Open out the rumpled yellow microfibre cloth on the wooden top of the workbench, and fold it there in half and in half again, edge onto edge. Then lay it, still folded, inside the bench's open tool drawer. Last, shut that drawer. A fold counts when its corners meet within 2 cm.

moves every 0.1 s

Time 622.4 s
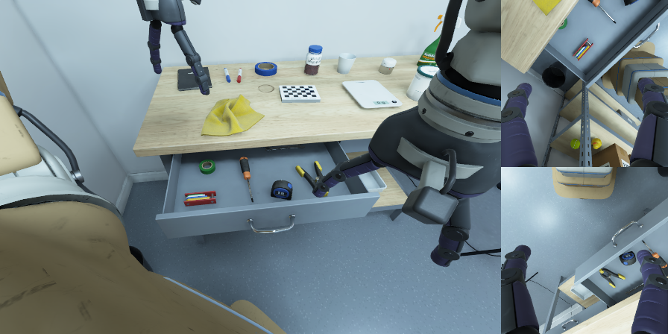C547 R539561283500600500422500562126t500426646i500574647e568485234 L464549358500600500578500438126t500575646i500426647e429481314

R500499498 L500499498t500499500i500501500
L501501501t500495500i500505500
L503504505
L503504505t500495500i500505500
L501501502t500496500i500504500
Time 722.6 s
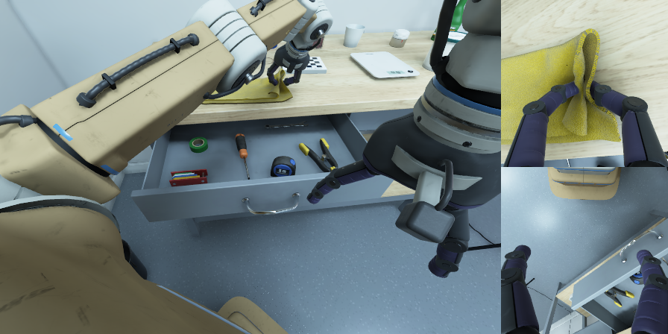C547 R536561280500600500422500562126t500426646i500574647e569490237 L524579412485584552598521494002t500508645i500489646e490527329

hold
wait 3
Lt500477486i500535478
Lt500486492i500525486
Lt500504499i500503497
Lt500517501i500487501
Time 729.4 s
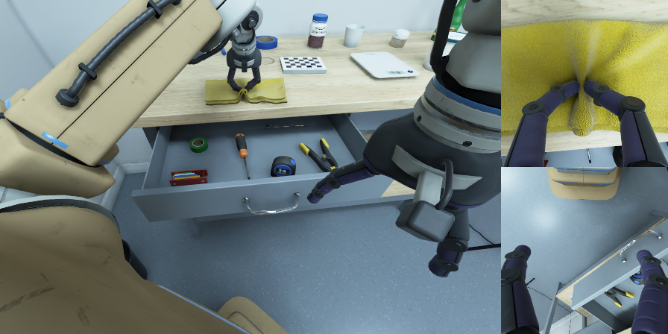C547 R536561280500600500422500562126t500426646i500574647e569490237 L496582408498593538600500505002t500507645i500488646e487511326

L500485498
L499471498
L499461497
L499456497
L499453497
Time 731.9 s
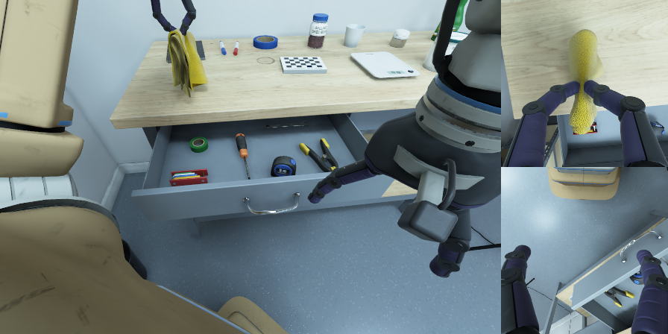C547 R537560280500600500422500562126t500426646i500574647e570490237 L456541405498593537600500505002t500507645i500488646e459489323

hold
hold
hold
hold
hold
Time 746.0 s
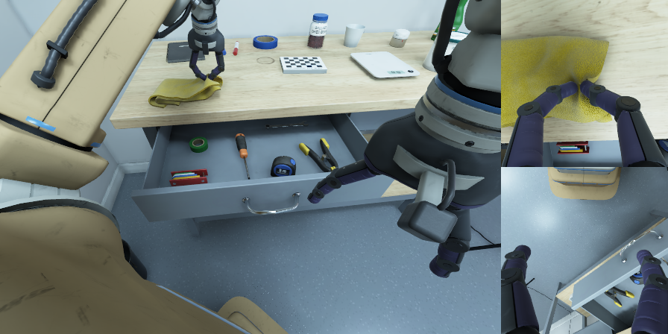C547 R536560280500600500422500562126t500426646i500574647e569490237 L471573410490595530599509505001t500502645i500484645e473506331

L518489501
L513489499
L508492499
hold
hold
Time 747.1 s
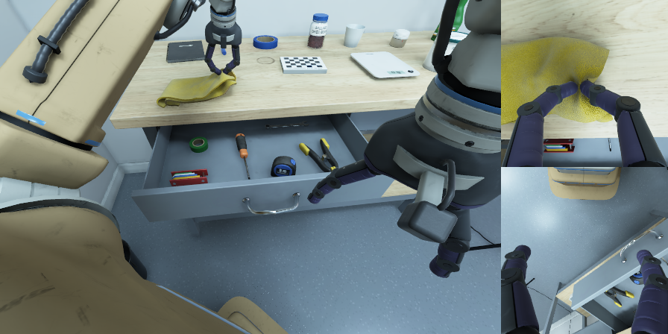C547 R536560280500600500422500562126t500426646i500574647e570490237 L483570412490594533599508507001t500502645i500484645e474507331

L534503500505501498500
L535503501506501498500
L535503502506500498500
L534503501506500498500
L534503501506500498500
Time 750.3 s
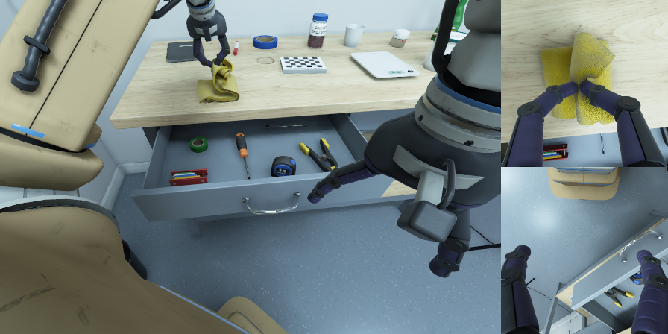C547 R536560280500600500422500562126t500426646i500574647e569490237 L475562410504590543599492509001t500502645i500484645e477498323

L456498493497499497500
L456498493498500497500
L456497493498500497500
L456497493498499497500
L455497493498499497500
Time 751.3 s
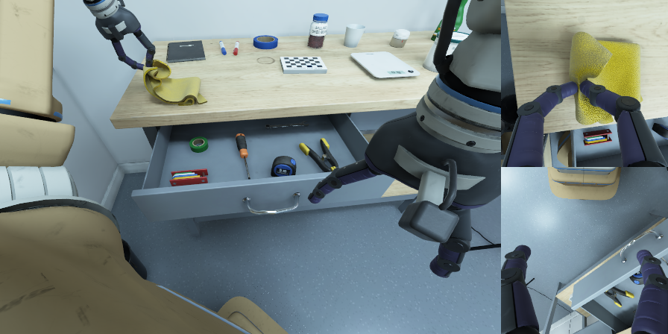C547 R537560280500600500422500562126t500426646i500574647e570490237 L426562404515592536597480511001t500502645i500484645e443494330

L463505494500500498500
L465507494499500498500
L468508494499500498500
L469510495500500498500
L469510495500500498500
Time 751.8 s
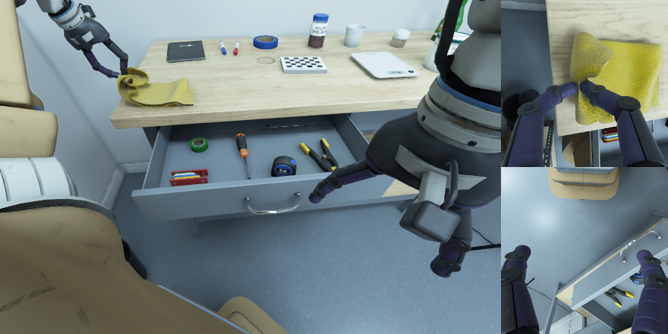C547 R537560280500600500422500562126t500426646i500574647e570490237 L407568402519592534596476510001t500502645i500484645e425499330

L470510494499500498500
L475508495
L482505496
L491502497500500500500
hold
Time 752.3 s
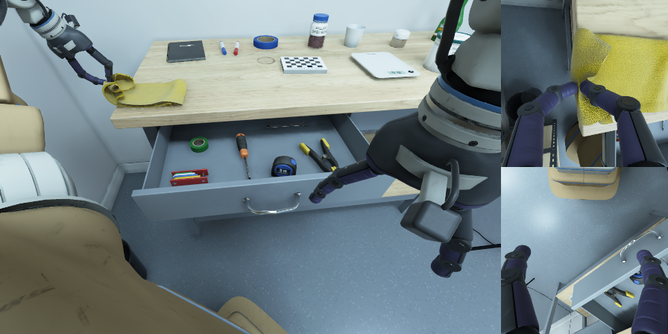C547 R537560280500600500422500562126t500426646i500574647e571490237 L398571401521592533596474510001t500502645i500485645e412507329

hold
hold
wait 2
L501498498
L502498499
hold
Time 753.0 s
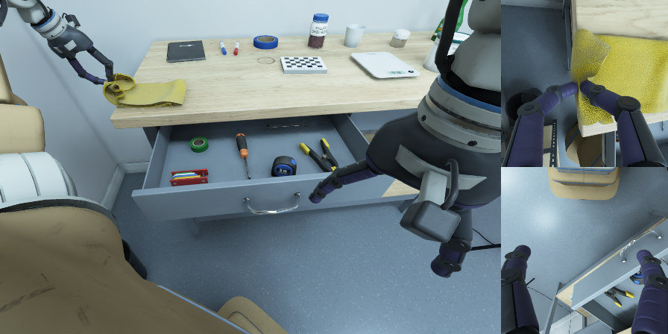C547 R537560280500600500422500562126t500426646i500574647e570490237 L398571402521592533596474511001t500502645i500485645e412507329

hold
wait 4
L509488498500500501500
L518477499501500503500
L525469500501500505500
L528466500500499506500
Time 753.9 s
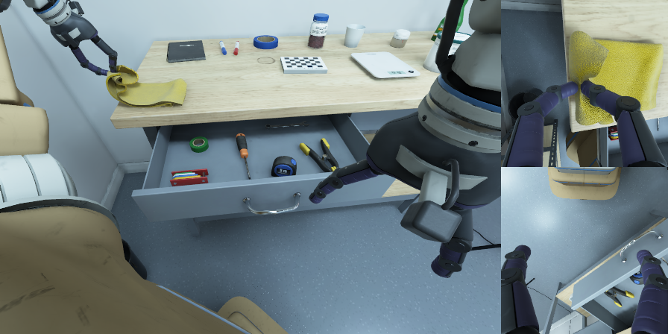C547 R537560280500600500422500562126t500426646i500574647e570490237 L404563402517592534597478510001t500502645i500484645e420500329

L528466500500499506500
L528465501501500506500
L528466501501500505500
L530466501501500505500
L530469501501500504500
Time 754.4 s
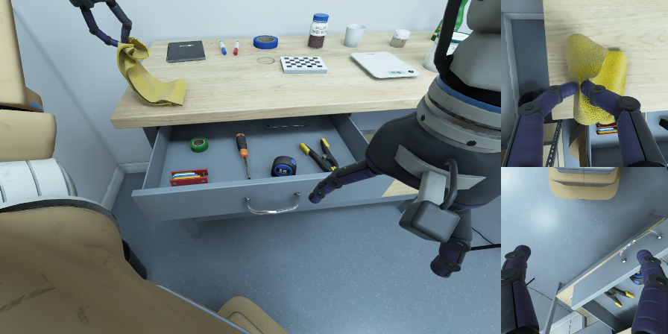C547 R537560280500600500422500562126t500426646i500574647e570490237 L419545404507593536599489511001t500502645i500484645e433491326

L530471501501500504500
L530472501502500504500
L531472501502500503500
L531473501502500503500
L529474501502500503500
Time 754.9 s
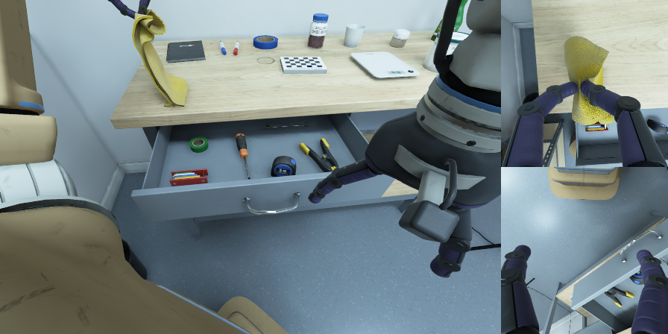C547 R537560280500600500422500562126t500426646i500574647e570490237 L435530406500592538599496511001t500502645i500484645e440488324

L529476501502500503500
L528478501502500502500
L527481501502500502500
L525484501
L523487500
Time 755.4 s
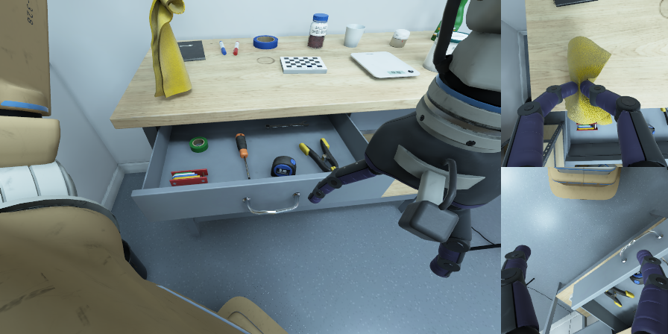C547 R537560280500600500422500562126t500426646i500574647e570490237 L450520407496591541599499511001t500502645i500484645e444488325

L521489500502500500500
L520489500
L520489500502500500500
L519491500
L516493500e512503502
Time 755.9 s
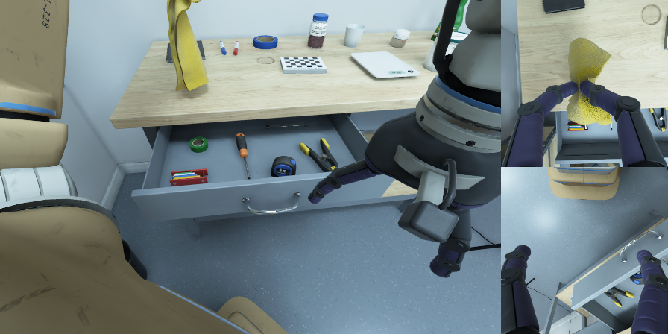C547 R537560280500600500422500562126t500426646i500574647e570490237 L461515408496590543599499511001t500502645i500484645e450490326

L509495499501500501500e509501500
Le503502501
L500498497501500500500
hold
hold
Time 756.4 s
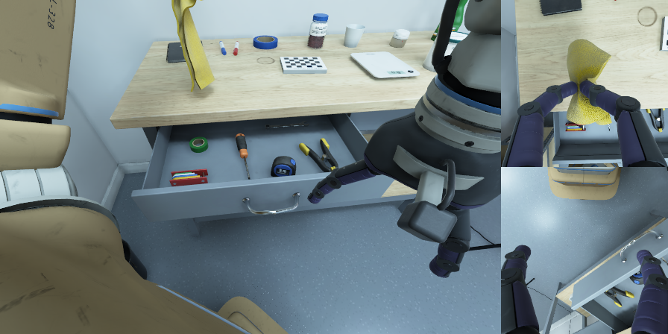C547 R537560280500600500422500562126t500426646i500574647e570490237 L464514409496590543599499511001t500502645i500484645e452489326

hold
hold
hold
hold
hold
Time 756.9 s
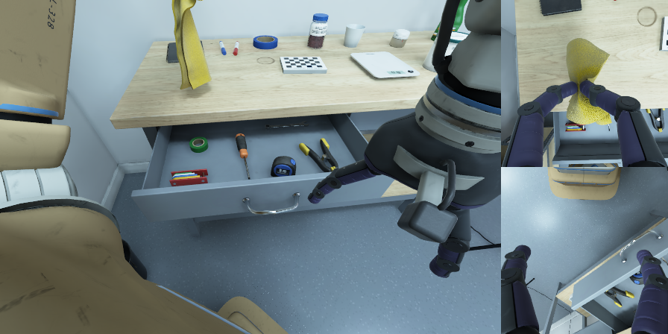C547 R537560280500600500422500562126t500426646i500574647e570490237 L464514409496590544599499511001t500502645i500484645e451489326

hold
hold
hold
hold
hold
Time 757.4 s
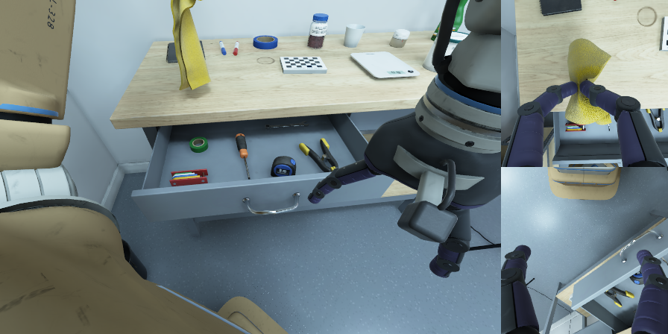C547 R537560280500600500422500562126t500426646i500574647e570490237 L464514409496590544599499511001t500502645i500484645e451489326

hold
hold
hold
hold
hold
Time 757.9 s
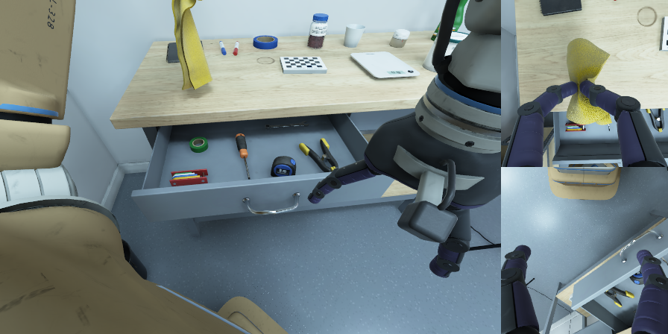C547 R537560280500600500422500562126t500426646i500574647e570490237 L464514409496590544599499511001t500502645i500484645e451489326

hold
hold
hold
hold
hold
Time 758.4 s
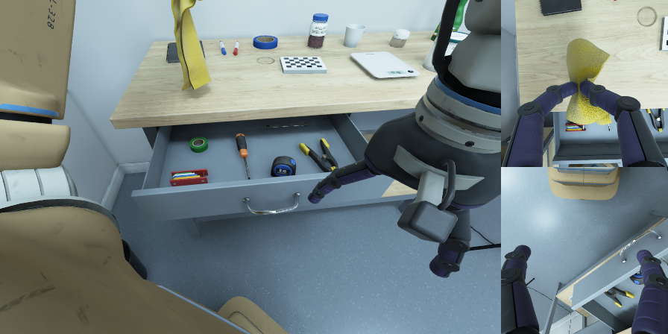C547 R537560280500600500422500562126t500426646i500574647e570490237 L464514409496590544599499511001t500502645i500484645e451489326

hold
hold
hold
hold
hold
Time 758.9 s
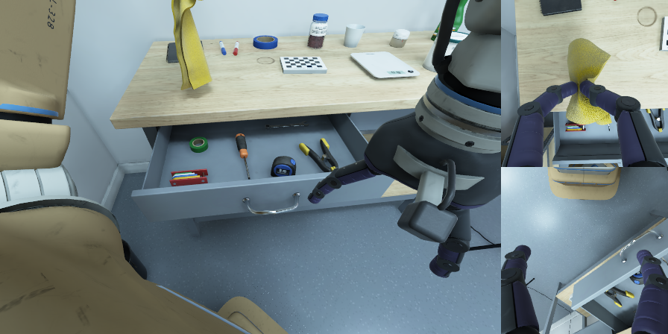C547 R537560280500600500422500562126t500426646i500574647e570490237 L464514409496590544599499511001t500502645i500484645e451489326

hold
hold
L482510496499498500500
L464521494498497500500
L457525493497496500500
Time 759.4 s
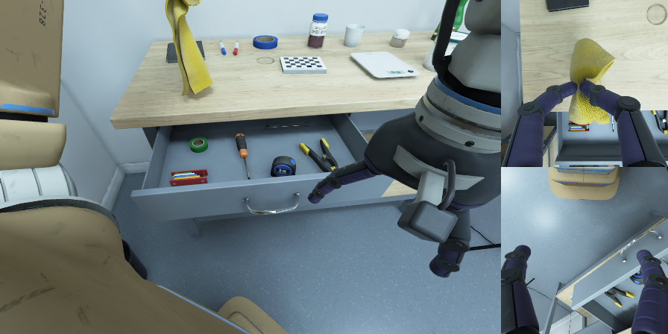C547 R536561280500600500422500562126t500426646i500574647e569490237 L456519408495591542599500514001t500502645i500484645e449487323

L458525492497496500500
L460525493497496500500
L463523493497497500500
L464523493497497500500
L465523493498497500500
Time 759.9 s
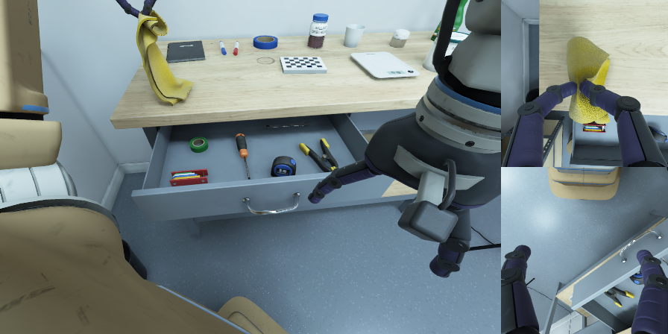C547 R537560280500600500422500562126t500426646i500574647e570490237 L434533406493593536598500520001t500502645i500484645e445486323

L466523494498498500500
L467522494498498500500
L469523495
L472522495499499500500
L475521494498499500500
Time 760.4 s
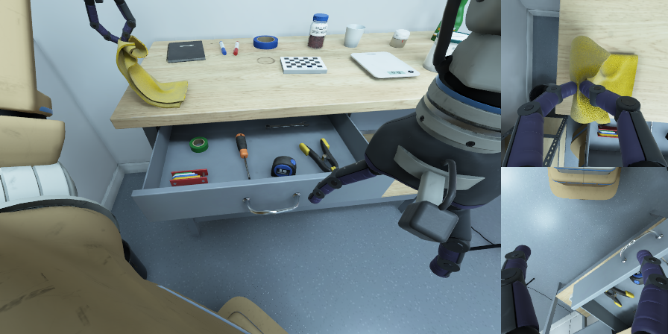C547 R537560280500600500422500562126t500426646i500574647e570490237 L417546404493594533597500523001t500502645i500484645e441489326

L476521495
L476522495499500500500
L478520495499500500500
L481517496
L486512497
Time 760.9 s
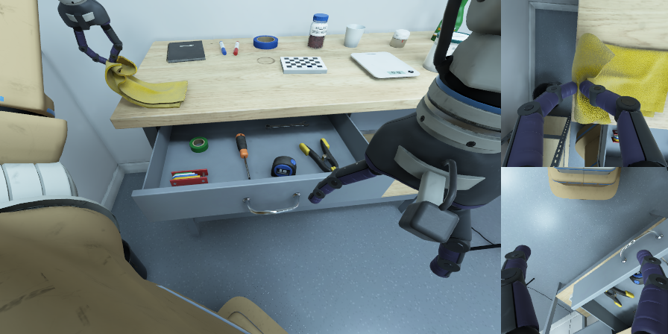C547 R537560280500600500422500562126t500426646i500574647e570490237 L405558402493595531597500523001t500502645i500484645e437494329

L493505497
hold
hold
hold
L508491499500500496500
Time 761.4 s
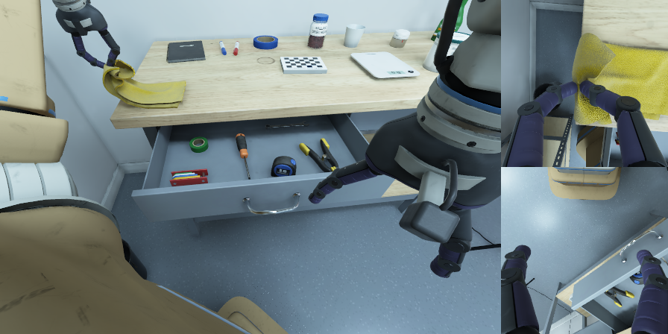C547 R537560280500600500422500562126t500426646i500574647e570490237 L403560402493595531597500523001t500502645i500484645e436495330

L516482500501501491500
L522475501502501488500
L526471501502501486500
L528469501503501484500
L528469502504501484500
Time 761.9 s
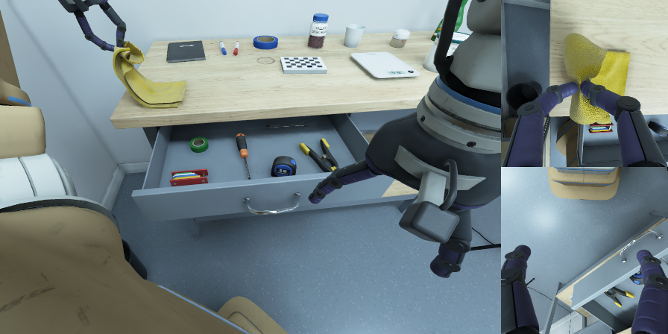C547 R537560280500600500422500562126t500426646i500574647e570490237 L415548404515593534595477521001t500502645i500485645e424493325

L529471501504501485500
L529472501504501485500
L529473501504501485500
L529474501505501486500
L529475501505501487500
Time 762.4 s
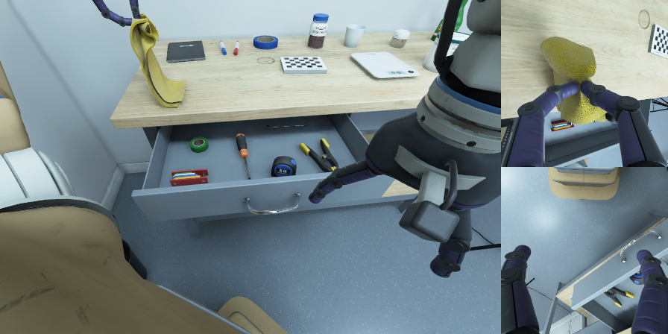C547 R537560280500600500422500562126t500426646i500574647e570490237 L432533406539583540586451517001t500502645i500485645e418492321

L529476501505501487500
L528478501504500487500e499503502
L527480501504500489500e502504505
L526482501504501491500e504504506
L525485500503501492500e505503506
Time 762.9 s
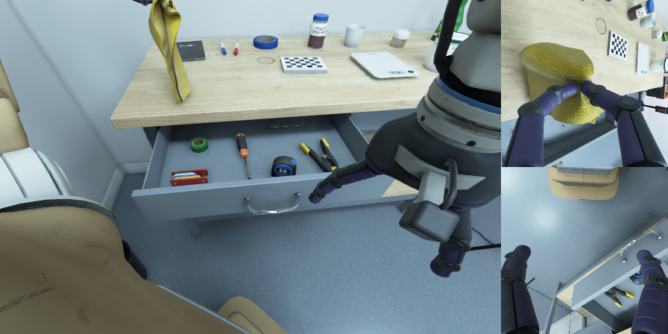C547 R537560280500600500422500562126t500426646i500574647e570490237 L447521407555570545574434512001t500502645i500485644e419492321

L523488500503500493500e506499505
L521489500503500494500e507498502
L520491499502501495500e507498502
L519491499502501495500e507500504
L518492500502500495500e508501505
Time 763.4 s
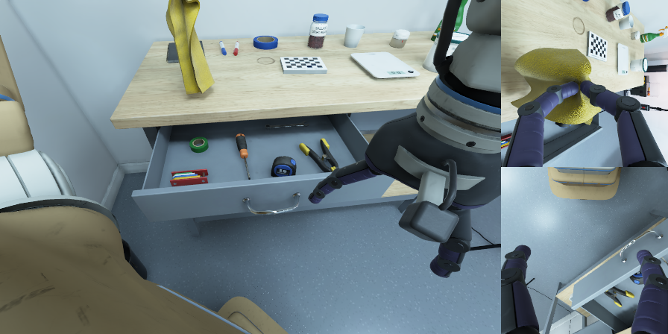C547 R537561280500600500422500562126t500426646i500574647e570490237 L459516409563562547567426509001t500502645i500485644e424490322

L516494500
L510495499501500498500
hold
hold
hold
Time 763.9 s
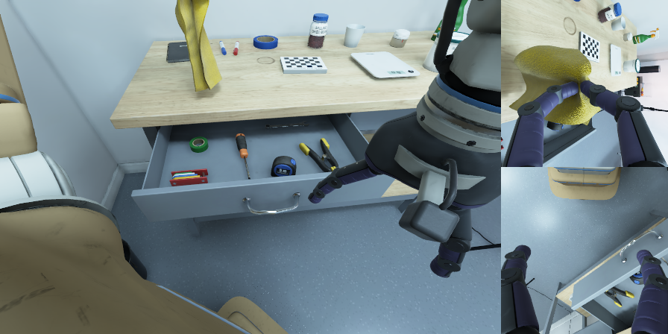C547 R537560280500600500422500562126t500426646i500574647e570490237 L463514409565559548564424508001t500502645i500485644e426489322

hold
hold
hold
hold
hold
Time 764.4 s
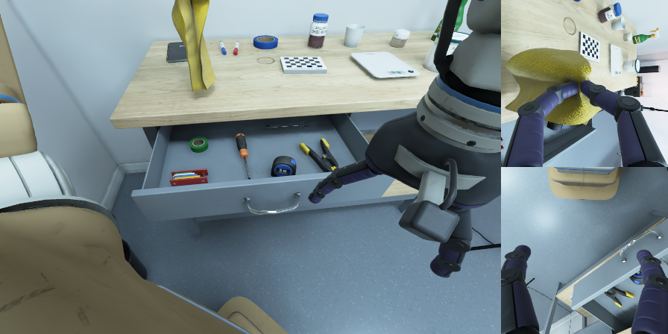C547 R537560280500600500422500562126t500426646i500574647e570490237 L463514409565559548564424508001t500502645i500485644e426489322

hold
hold
hold
hold
hold
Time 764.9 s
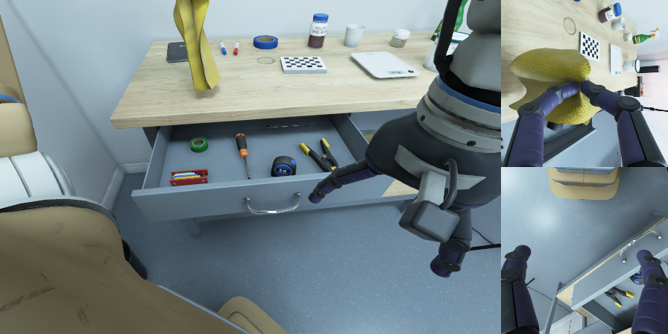C547 R537560280500600500422500562126t500426646i500574647e570490237 L463514409565559548564424508001t500502645i500485644e426489322

hold
hold
hold
hold
hold
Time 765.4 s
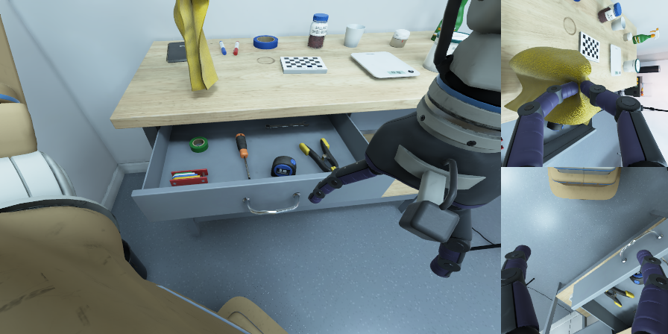C547 R537560280500600500422500562126t500426646i500574647e570490237 L463514409565559548564424508001t500502645i500485644e426489322

hold
hold
hold
hold
hold
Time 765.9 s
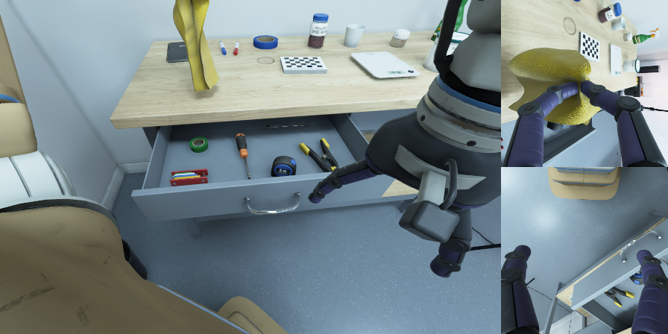C547 R537560280500600500422500562126t500426646i500574647e570490237 L463514409565559548564424508001t500502645i500485644e426489322

hold
hold
hold
hold
hold
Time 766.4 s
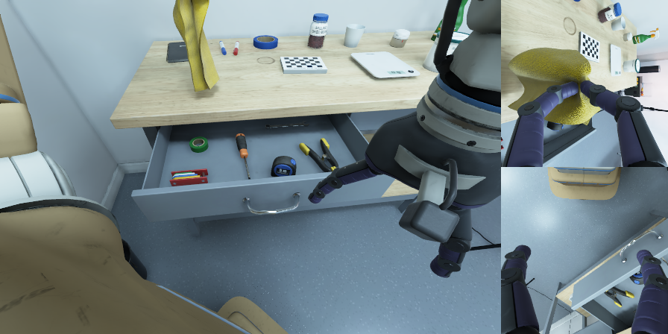C547 R537560280500600500422500562126t500426646i500574647e570490237 L463514409565559548564424508001t500502645i500485644e426489322

hold
hold
hold
hold
hold
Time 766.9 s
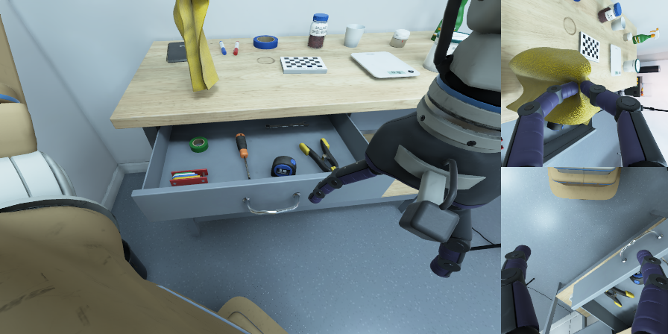C547 R537560280500600500422500562126t500426646i500574647e570490237 L463514409565559548564424508001t500502645i500485644e426489322

hold
hold
hold
hold
hold
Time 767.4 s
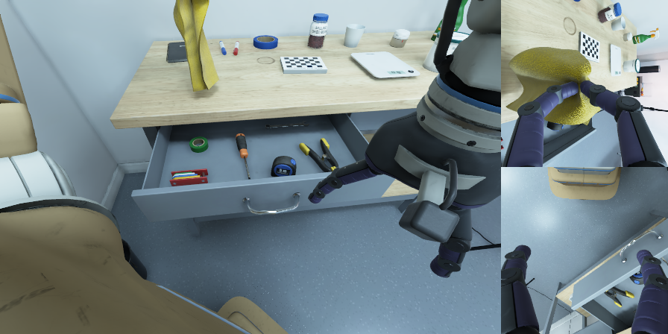C547 R537560280500600500422500562126t500426646i500574647e570490237 L463514409565559548564424508001t500502645i500485644e426489322

hold
hold
hold
hold
hold
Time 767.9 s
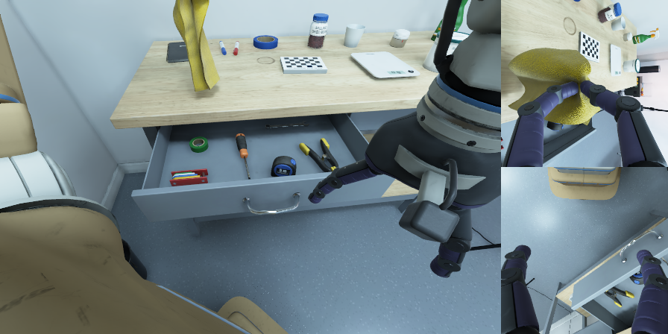C547 R537560280500600500422500562126t500426646i500574647e570490237 L463514409565559548564424508001t500502645i500485644e426489322

hold
hold
hold
hold
hold
L483509495498500499500
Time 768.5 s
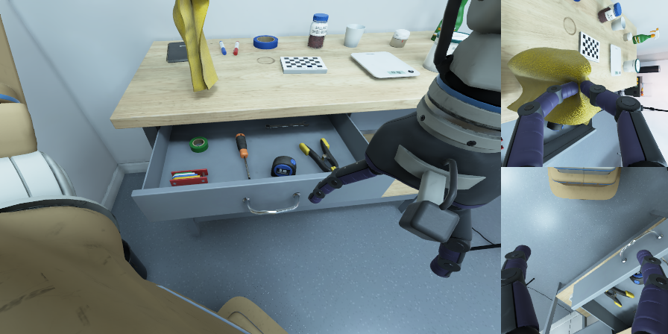C547 R537560280500600500422500562126t500426646i500574647e570490237 L463514409565559548564424508001t500502645i500485644e426489322

L465520493496499499500
L457524492496499499500
L458525492496499499500
L462524492497499499500
L463524493497499500500
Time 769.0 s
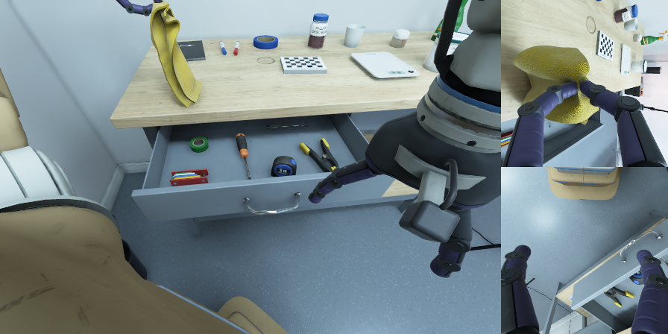C547 R537560280500600500422500562126t500426646i500574647e570490237 L442528407565561545562423514001t500502645i500485644e413497322

L464523493497499500500
L464524493497499500500
L467523494498499502500
L469523494498499504500e485526504
L473522494498500507500
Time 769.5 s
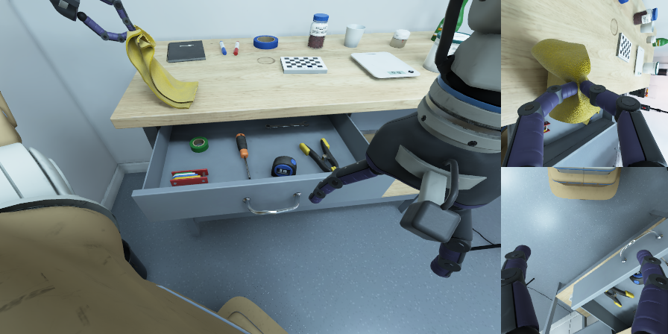C547 R537560280500600500422500562126t500426646i500574647e571490237 L423541404563564543564425518000t500502645i500485644e401510323

L475522495498500509500
L478521495498500511500
L479521495498500513500
L480520495498500513500
L481519495498500512500e504500503
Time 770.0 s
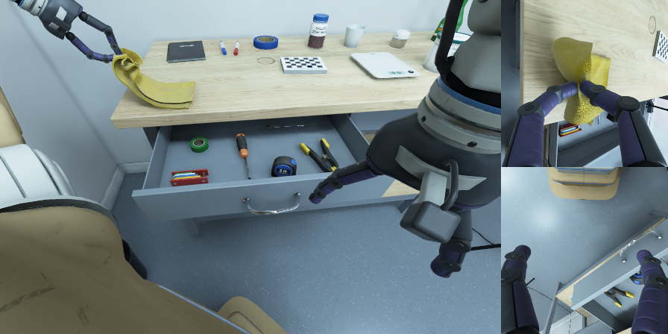C547 R537561280500600500422500562126t500426646i500574647e571490237 L409555403549577540578440521000t500502645i500485644e400515325

L485515495498500510500e504498502
L489510496499500507500e504497502
L494505497499500504500
L499500497500500502500
hold
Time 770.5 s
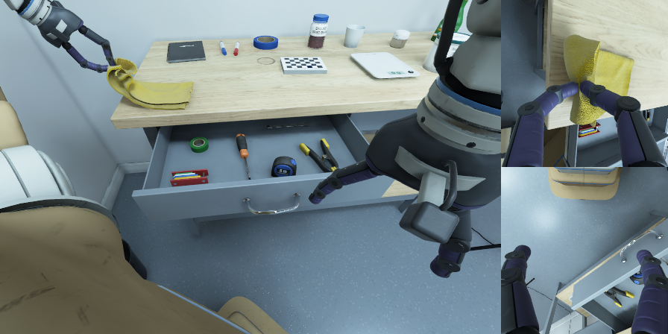C547 R537561280500600500422500562126t500426646i500574647e571490237 L404561402540583538584450521000t500502645i500485645e402513325

hold
hold
hold
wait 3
L510489499500500502500e509486500
L520478500500500503500e520472499
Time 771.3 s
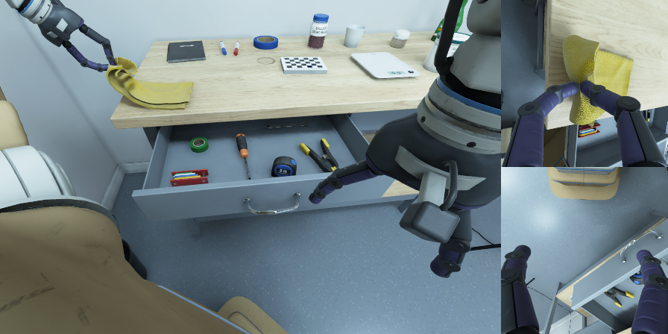C547 R537560280500600500422500562126t500426646i500574647e571490237 L406559402539584538584451521000t500502645i500485645e404510325

L529469500501501504500e525468498
L533465501501501505500
L534464502502501505500
L534465502502500504500
L535467501503500503500
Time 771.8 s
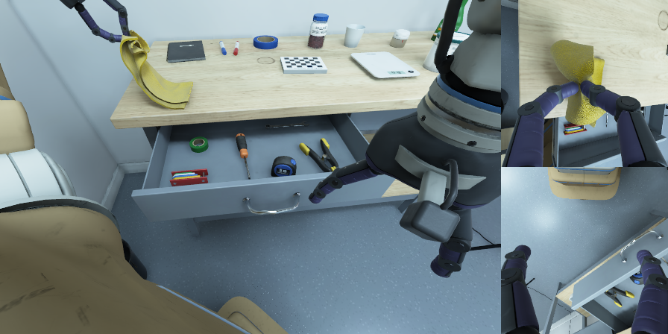C547 R537560280500600500422500562126t500426646i500574647e570490237 L422541405533586540588457519000t500502645i500485645e418494323

L536469501504500503500
L536470501505500503500
L536471502506500502500
L536472502506499502500
L536473502506499502500
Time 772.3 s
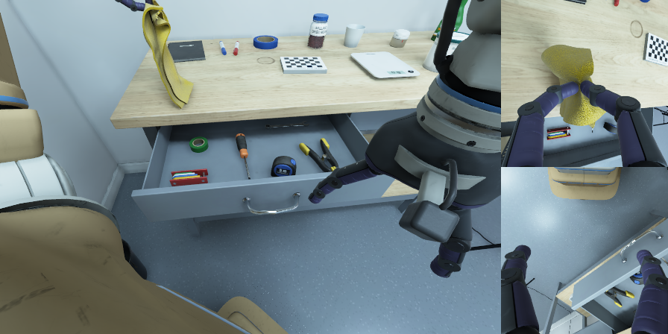C547 R537560280500600500422500562126t500426646i500574647e570490237 L442526407528583548590460517000t500502645i500485645e434485320

L536475502506500502500
L536479502505500501500
L536485503504500501500
L535490503503500502500
L535493503503500502500
